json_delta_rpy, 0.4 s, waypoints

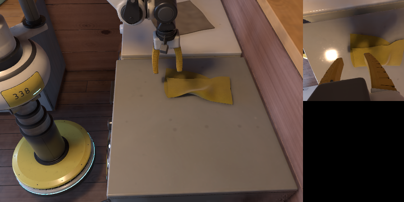R 482 418 927, 5 6 -100, 69 72 8, 69. Camera 920 -152 1599, -43 47 -77, 73 68 1

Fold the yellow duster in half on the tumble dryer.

{"arm": {"position": {"x": 18.1, "y": 6.5, "z": -55.1}, "rotation": {"roll": -1.7, "pitch": 1.5, "yaw": 2.8}, "grip": 0.46}}
